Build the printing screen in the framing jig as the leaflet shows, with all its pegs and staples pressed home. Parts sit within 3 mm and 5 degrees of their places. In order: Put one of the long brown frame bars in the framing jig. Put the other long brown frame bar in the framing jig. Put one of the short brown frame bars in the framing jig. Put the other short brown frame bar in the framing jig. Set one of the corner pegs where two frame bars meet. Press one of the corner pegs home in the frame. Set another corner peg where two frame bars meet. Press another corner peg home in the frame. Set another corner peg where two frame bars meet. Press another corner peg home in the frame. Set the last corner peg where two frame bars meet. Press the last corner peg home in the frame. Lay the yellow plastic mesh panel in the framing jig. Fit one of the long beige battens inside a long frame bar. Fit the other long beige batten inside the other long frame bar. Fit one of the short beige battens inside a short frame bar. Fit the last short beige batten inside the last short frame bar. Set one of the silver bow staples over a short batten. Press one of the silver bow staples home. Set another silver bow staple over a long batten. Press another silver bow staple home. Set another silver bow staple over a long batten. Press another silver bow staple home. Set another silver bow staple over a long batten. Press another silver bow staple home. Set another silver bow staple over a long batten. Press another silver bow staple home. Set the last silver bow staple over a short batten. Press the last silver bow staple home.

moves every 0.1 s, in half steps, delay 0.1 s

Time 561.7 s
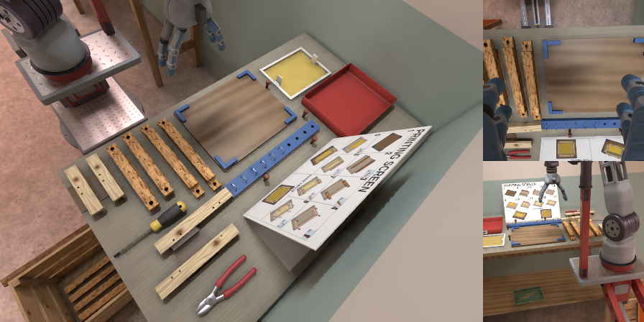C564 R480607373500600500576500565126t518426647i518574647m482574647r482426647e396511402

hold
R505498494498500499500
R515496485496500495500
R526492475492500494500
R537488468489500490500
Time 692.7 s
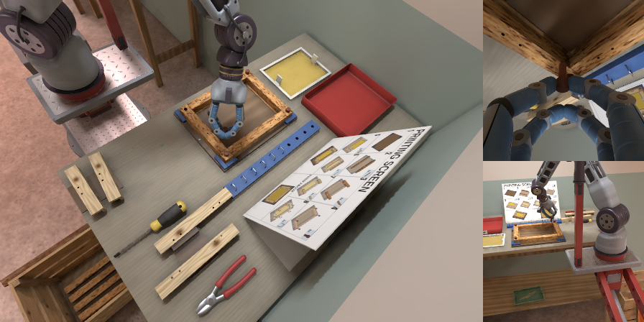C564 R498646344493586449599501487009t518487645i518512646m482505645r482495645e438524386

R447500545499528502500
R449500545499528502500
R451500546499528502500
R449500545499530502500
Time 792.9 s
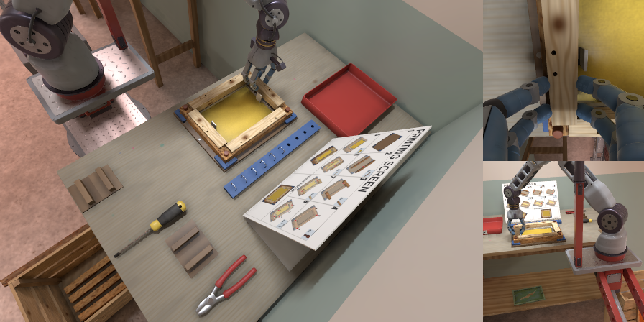C564 R529658403500600500424500436027t518478646i518521646m482522646r482479646e455536399

R499510502
hold
R500502500
hold
hold
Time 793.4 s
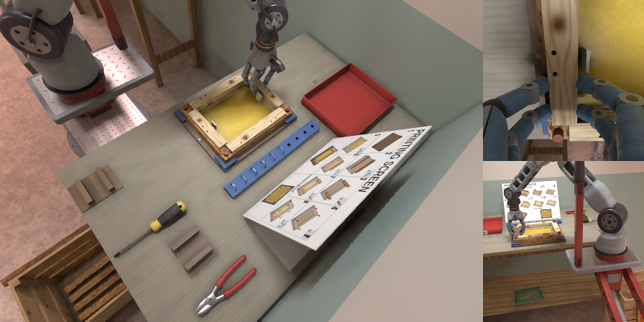C564 R529659403501600500424501436027t518478646i518521646m482522646r482479646e455537399

hold
R503502499
R503504499500502500500t500510496m500488497
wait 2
Rt500510496i500485495m500485495r500513496
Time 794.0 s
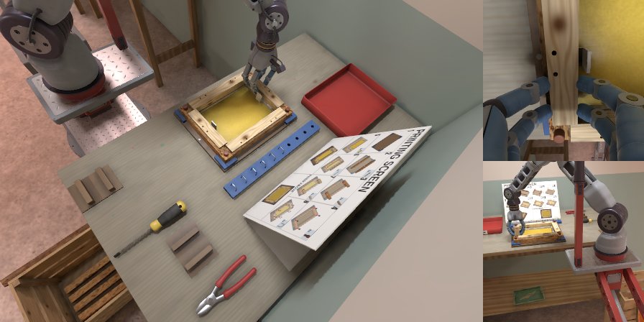C564 R529659403501600501423501436027t518479646i518522646m482522646r482479645e456537399

Rt500511496i500483494m500484494r500514495
R501502498m500483494r500515495
Rt500512496i500482494m500482494r500516495
Ri500481493
Rt500509497i500486495m500486496r500512496
Rt500503499i500495499m500495499r500504499
Rt500499500i500501500m500501500r500499500
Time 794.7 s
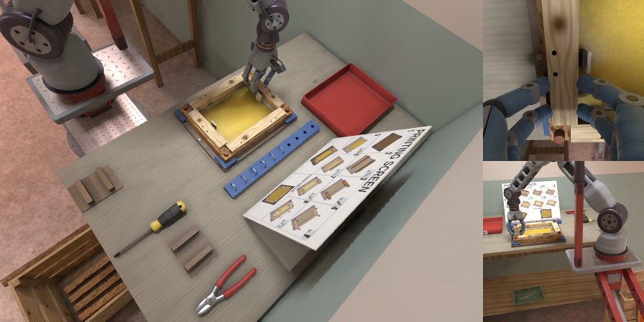C564 R529659403501600501423501436027t518479646i518522646m482523646r482479645e456537399

hold
Rt500499500r500499500
Rt500499500i500500499m500500499r500499501
Rt500497500i500502500m500502500r500497501
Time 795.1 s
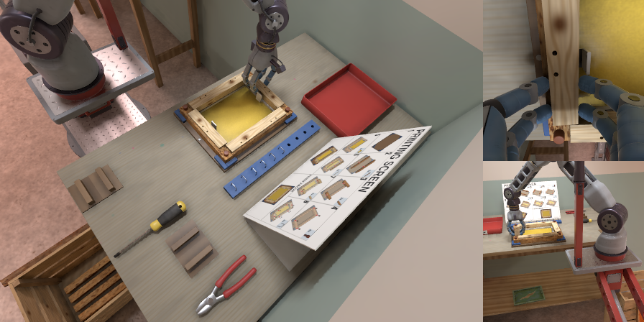C564 R529659403501600500423501436031t518477646i518524646m482525646r482479645e456537399

Rt500498500i500502500r500496501
Rt500499500m500501500
Rr500495501
hold
Rr500495501
Rr500495501
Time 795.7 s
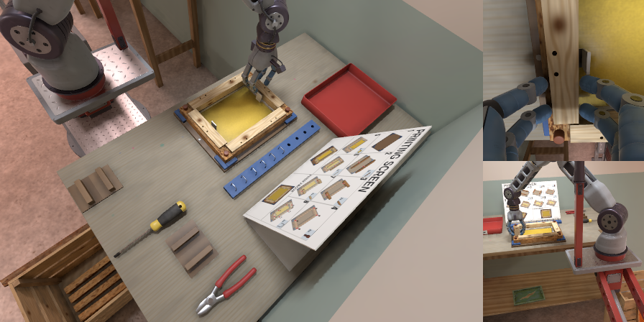C564 R529659403501600500423501436034t518475646i518526646m482526646r482477645e456537399

Rr500495501
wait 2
Ri500501500r500500501
R500498500r500502500
R501498503
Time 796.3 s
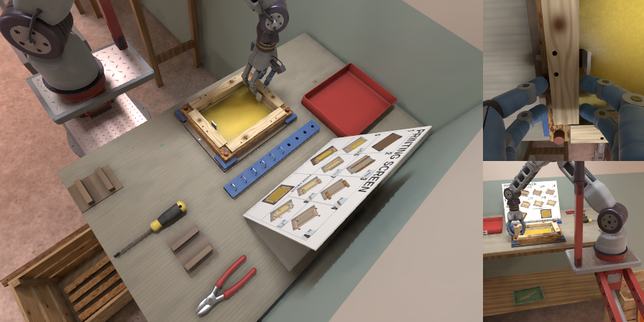C564 R529659403501600500423501436035t518475646i518526646m482526646r482473646e456537399

hold
Rt500499500
hold
Rr500499500
Rt500499500m500501500
Rt500499500
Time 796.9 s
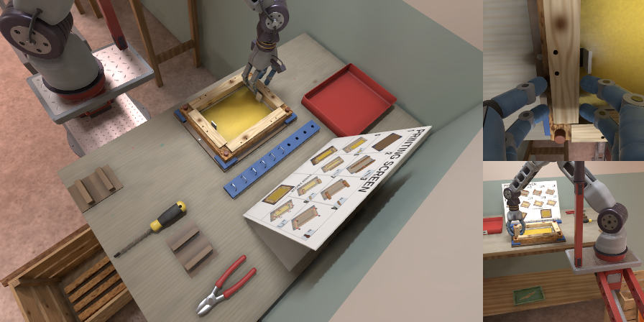C564 R529659403501600500423501436038t518473647i518527646m482527646r482473647e456537399

Rt500499501
Rt500499501r500499501
hold
R500498500
R500484500
R501468498
R499458488500494500500
R499458481500490500500
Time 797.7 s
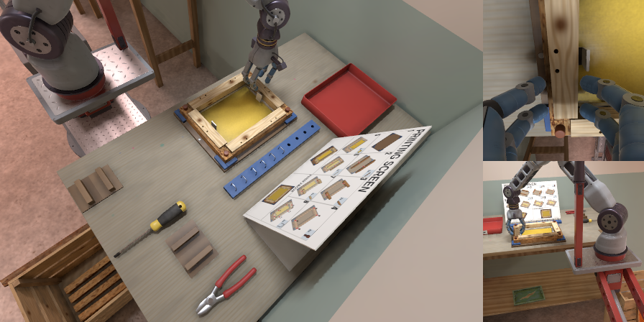C564 R530655403501600500423501436038t518473647i518527646m482527646r482473647e453535399

R498470486
hold
hold
R500500500
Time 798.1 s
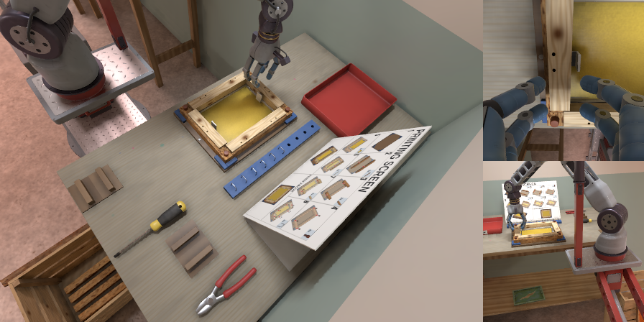C564 R529650401501600500426501433038t518473647i518527646m482527646r482473647e451533398

R498500495499498502500t500502500i500499500m500499501r500502500
R493502471500486500500i500497500m500498500r500504499
R489502444500474500500t500510498i500486497m500487497r500515496
R484500428500466500500t500501500i500499500m500498500r500501500
R482500427500464500500
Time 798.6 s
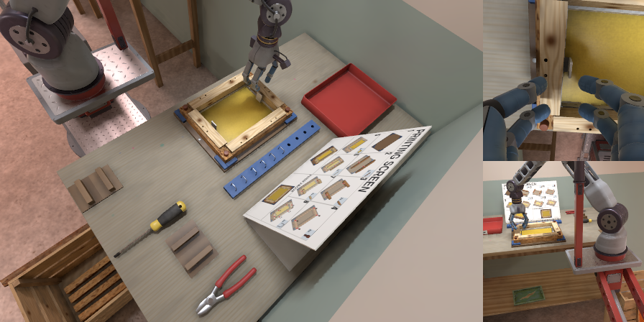C564 R528650393500600500435500424024t518479646i518519645m482521645r482481645e450532393

R482500427500466500500
R482500427500466500500
R480500426500466500500
R479500428498466499500
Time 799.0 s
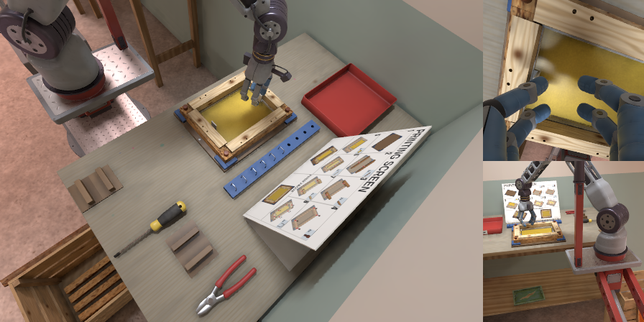C564 R524650378500600501456501410033t518476647i518524646m482524647r482476647e448531386

R479502428498466499500
R481500429499466502500
R482502427499466502500
R484502426500466500500
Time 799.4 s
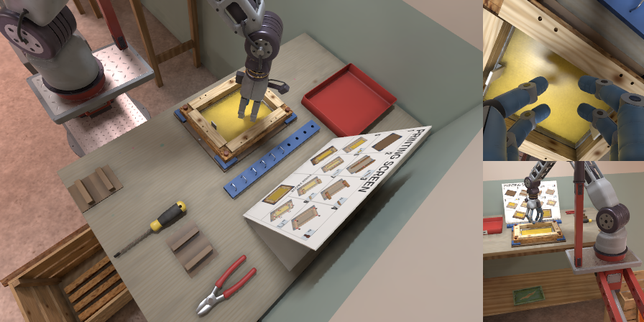C564 R519650362500600500480500402033t518476647i518524646m482524647r482476647e446530379

R483502425500466500500
R483500425500464500500
R482500427498464499500
R482500427498466499500
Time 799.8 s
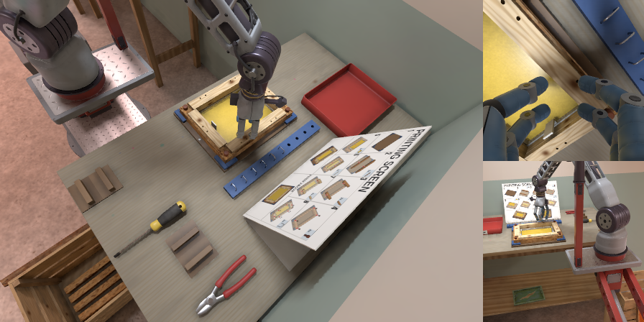C564 R516651347500600501506501400033t518476647i518524646m482524647r482476647e445531371

R484500428500466500500
R484500428500466500500
R484500428500466500500
R482500427499466502500
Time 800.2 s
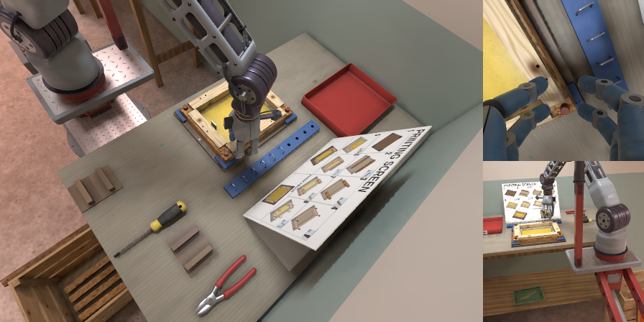C564 R512650331501600501530501405033t518476647i518524646m482524647r482476647e443532364

R484502428499466502500
R484502431498468499500
R486500436498470499500
R486502445500474500500
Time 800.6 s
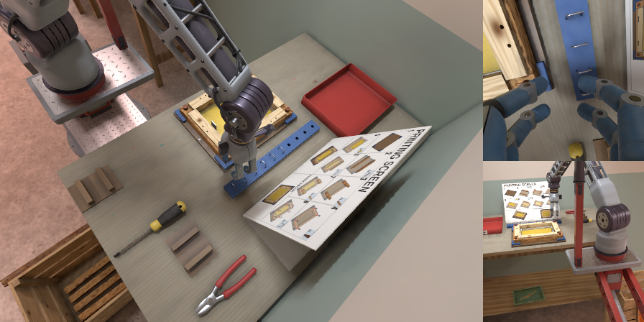C564 R509651316500600500552500415033t518476647i518524646m482524647r482476647e442535357

R487512452500478500500
R487522459500484500500
R492532473
R495534484
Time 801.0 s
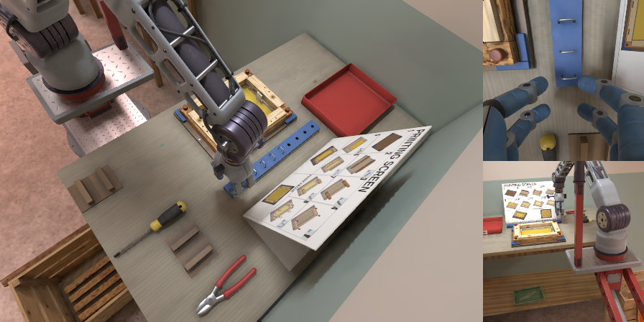C564 R506654307500600501564501423033t518476647i518524646m482524647r482476647e443538351

R499526493
R500518496
R499510497
hold
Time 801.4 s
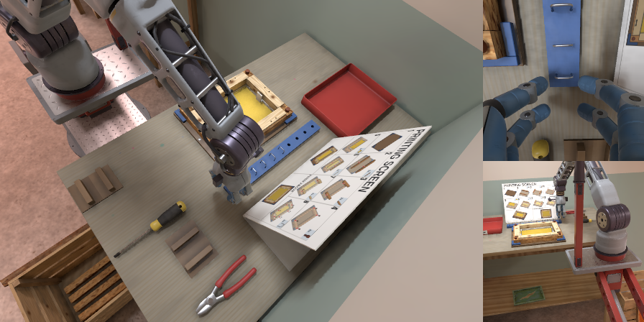C564 R506659305500600501564501423033t518476647i518524646m482524647r482476647e444540350

hold
hold
R503506499500498500500
R503512499
R503516499
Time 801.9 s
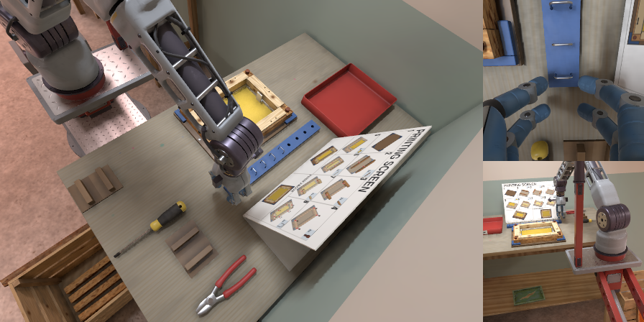C564 R506660305500600501565501424033t518476647i518524646m482524647r482476647e445541349

R502514501
R502514501
R499514502
R499514502
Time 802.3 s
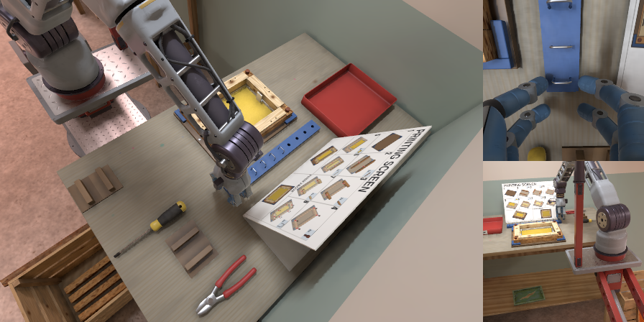C564 R506663305500600501565501424033t518476647i518524646m482524647r482476647e446542348

R500512500
hold
hold
hold
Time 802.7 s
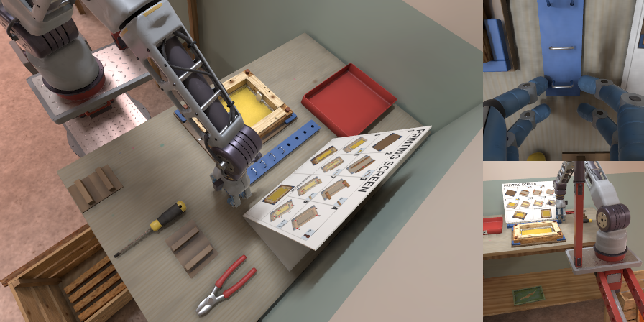C564 R506665305500600501565501424033t518476647i518524646m482524647r482476647e446543348

R498500499
R496500500
hold
hold
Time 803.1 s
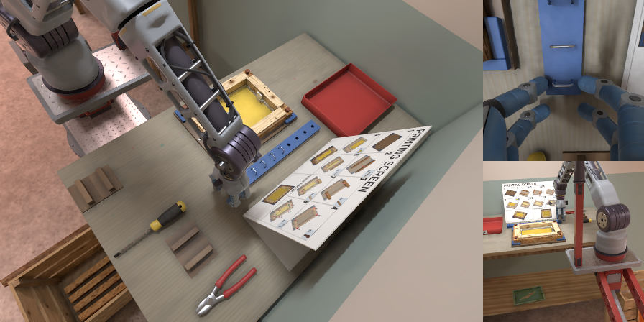C564 R506665305500600501565500424033t518476647i518524646m482524647r482476647e446543348

hold
Rt500503500i500497500m500497500r500504500
Rt500505500i500496500m500495500r500505500
Rt500505500i500496500r500505500
Rt500504500i500496500m500496500r500504500
Rt500503499i500496499m500495499r500505499
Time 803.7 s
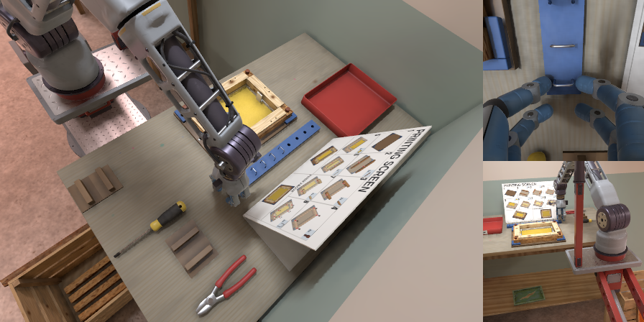C564 R506665305500600501565501424024t518481647i518521646m482520647r482480647e446543348

Rt500506498i500491497m500491497r500509497
Rt500505498i500493498m500494498r500506498
Rt500504499i500495499m500497499
hold
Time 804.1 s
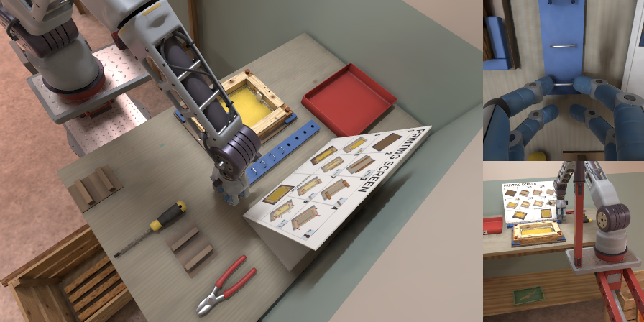C564 R506665305500600501565501424020t518482646i518519646m482512644r482488645e446543348

hold
Rt500503499m500501500r500499500
Ri500496499m500501501
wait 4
Rt500502500m500501500r500499501
hold
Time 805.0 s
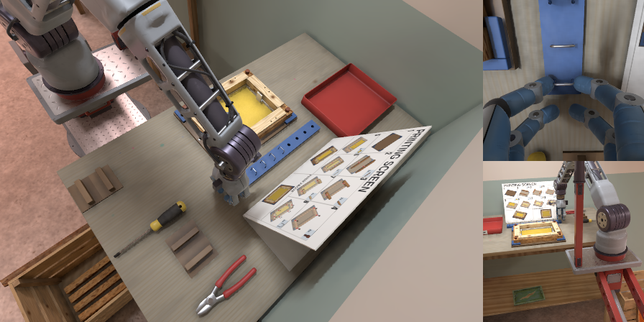C564 R506665305500600501565501424021t518482646i518519646m482514645r482487645e446543348

Ri500497499
Rt500502499i500498499m500502500r500499500
R500498500i500499500r500498501
R500492500t500501500m500502501
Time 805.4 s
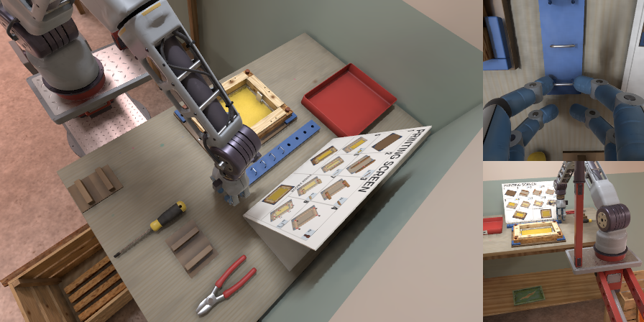C564 R506665305500600501565501424021t518482647i518519646m482515645r482486645e446543348

R502486501i500497499r500499500
R502484501t500502499i500496499m500499500r500501499
R502484501t500503499
R500484500
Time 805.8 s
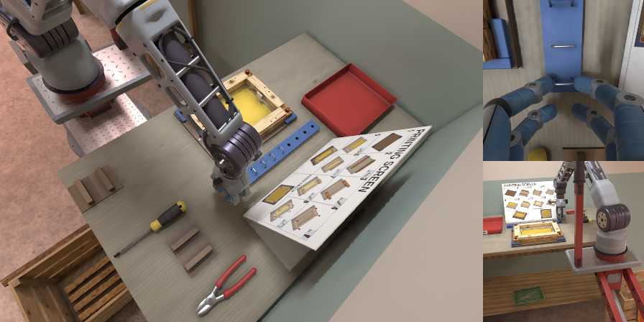C564 R506662305500600501565500424021t518482647i518519646m482516646r482485645e445541349

R499484502r500500501
R498484499t500502500
R500484500i500498500m500501501
R501484498r500499500
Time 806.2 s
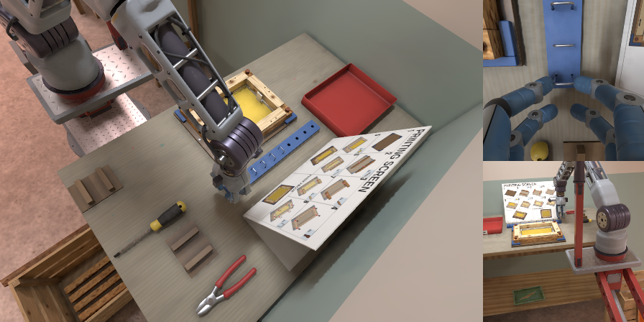C564 R506659305500600501565500424021t518482647i518519646m482515646r482485646e444540350

R500484500t500501499m500501500
hold
hold
hold
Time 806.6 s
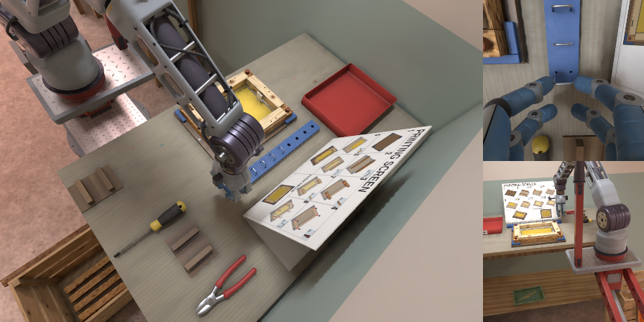C564 R506656305500600501565500424022t518482647i518520647m482516646r482484646e443539350

hold
R497484505
R493470514i500497499
R487466529t500502500
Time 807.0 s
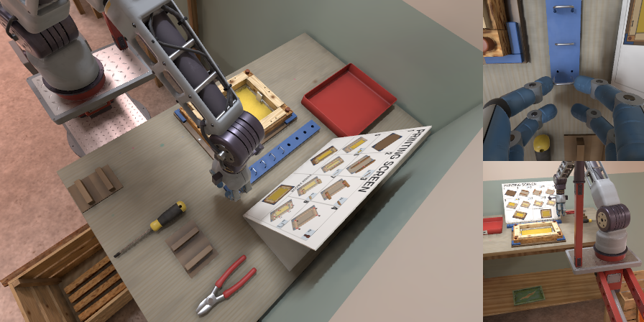C564 R505653307500600501565500424022t518482647i518520647m482516646r482484646e442537352

R479476543m500499500r500501500
R471486555
R467496562
R466498566
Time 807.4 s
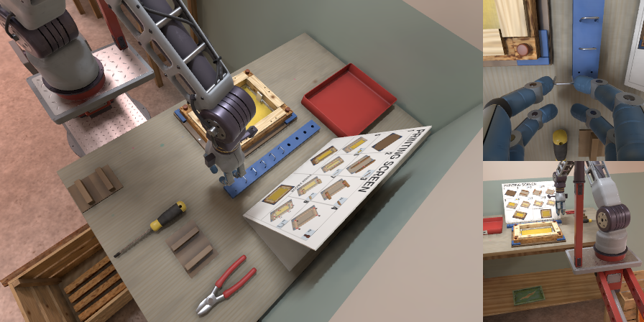C564 R499650317500600500565500424021t518482647i518519647m482516646r482485646e437530359

R466498568m500501500r500499500
R465498567
R466500568i500498499
R466500566
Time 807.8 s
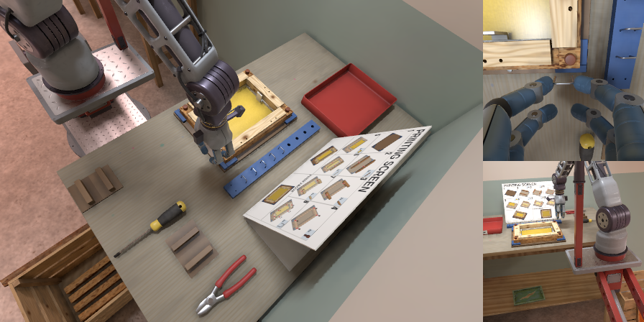C564 R492650332500600500565500424021t518482647i518519647m482516646r482484646e431524366

R467500564t500501499
R468498558i500498500
R474498550
R479502541t500502500m500499500r500501500
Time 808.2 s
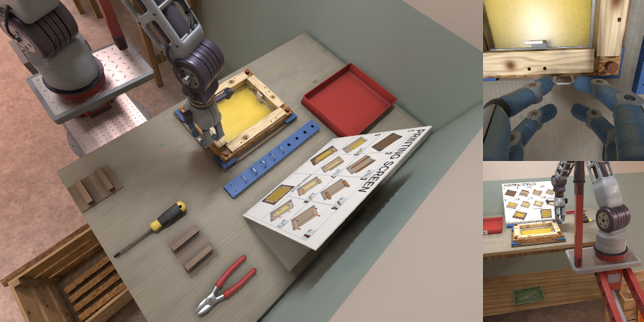C564 R486650344500600500565500424022t518482646i518520647m482516646r482484646e426519373

R484506535t500503500i500496499m500498500r500502500
R487508525t500503499r500502499
R492508516
R496504507t500502499
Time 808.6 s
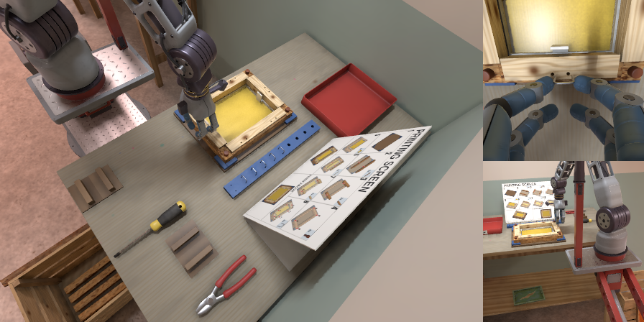C564 R483651349500600500565500424021t518483646i518519647m482515646r482486645e425518375

Rt500501500i500497499m500501500r500499501
hold
hold
R498502499501500498500r500499500
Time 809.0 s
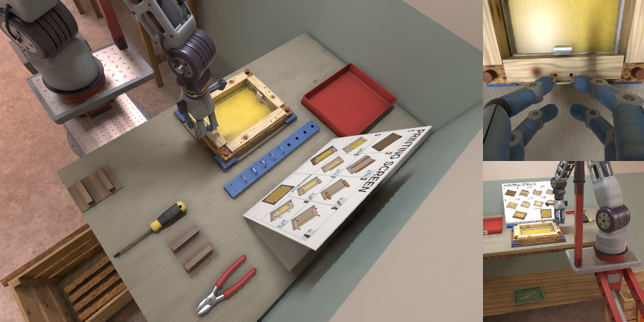C564 R483651350500600501565500424021t518482647i518519647m482515646r482485646e425518375

R496506498503500495500i500498500
R497506496505500496500
R497504496505500496500
R499504497505500496500
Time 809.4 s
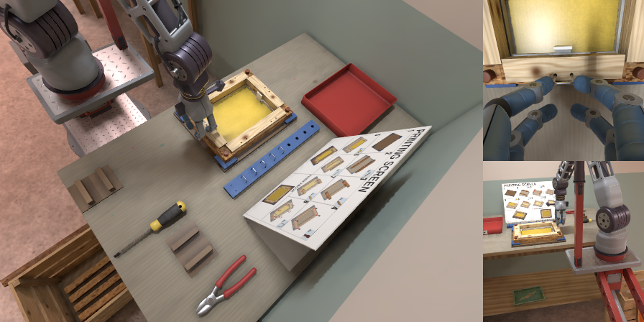C564 R482652349503600503565501424021t518482647i518519647m482516646r482484646e425518374

R498504499503500495500
R498504499
R498502499
Rm500501500
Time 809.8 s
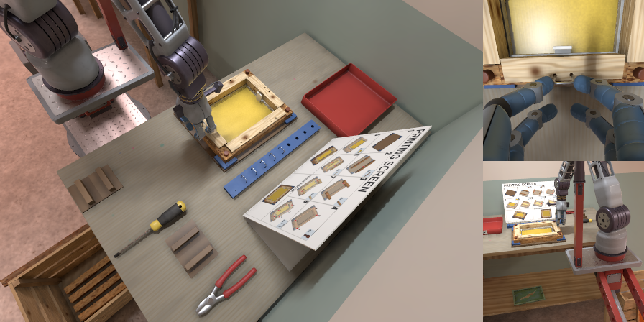C564 R482653349505600504565500424021t518482647i518519647m482516646r482484646e424518374

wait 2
R502502501
R502504501
R500506500
R500506500
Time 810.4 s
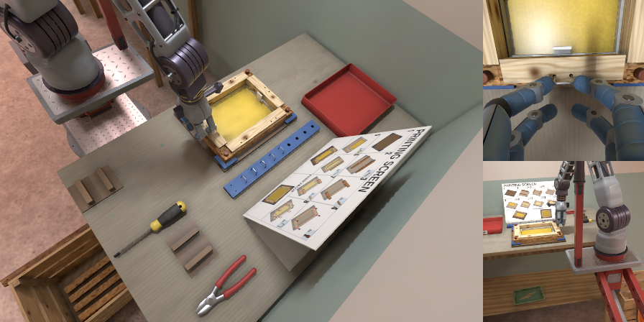C564 R482654349505600504565500424021t518482647i518519647m482517646r482484646e425518373

R500504500
R500504500
R498506499
R500508500
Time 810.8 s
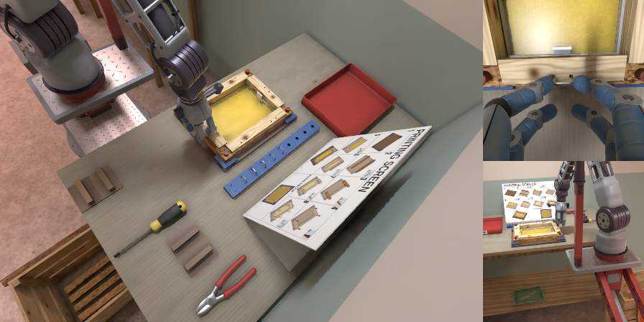C564 R482654349505600504565500424020t518482647i518519647m482517646r482484646e425519373

R500508500t500500499r500499500
R500506500t500499500i500501500m500502501r500498501
R500504500
R500504500r500498500
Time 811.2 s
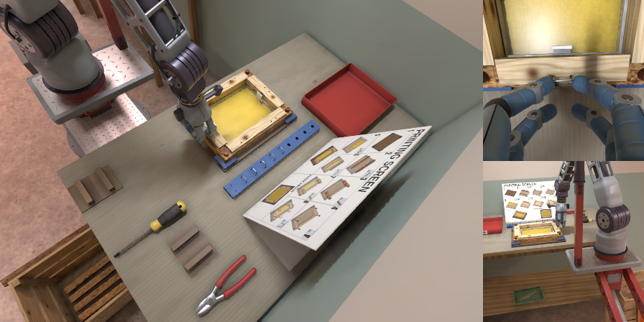C564 R482656349505600505565500424020t518482646i518518647m482517647r482483647e426519373

Rt500499500i500499500
R500502500
hold
hold
Rt500501500
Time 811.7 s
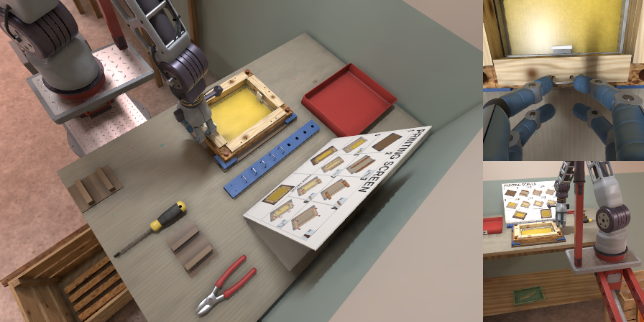C564 R482656349505600504565500424021t518482647i518519647m482518647r482482646e426519372

Ri500498499
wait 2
Rt500496500i500502500m500504500r500497500
Rt500493500i500505500m500506500r500494500
Ri500506500
Rt500498500i500504500
hold
